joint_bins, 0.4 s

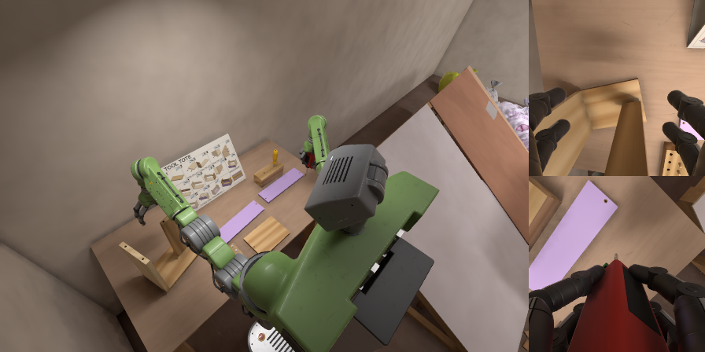R joints 39 10 88 14 54 -142 154, 465 -517 227, 1 -4 -100, -75 -66 2, 21, tips 19 -18 145, 18 19 146, -18 16 145, -18 -16 145. L joints 2 49 46 16 42 -136 136, 688 251 270, 6 14 -99, 0 -99 -14, 100, tips 18 58 147, 18 -58 147, -18 -58 147, -18 57 146. Torso joints 721. Base. Camera -35 359 1158, 47 -49 -74, -70 -71 3

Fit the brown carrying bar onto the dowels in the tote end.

128 128 127 129 127 129 127 12 128 128 128 128 128 128 128 128 128 128 128 128 141 121 134 119 154 127 171 201 128 128 128 128 128 128 128 128 128 128 128 128 129 128 128 128
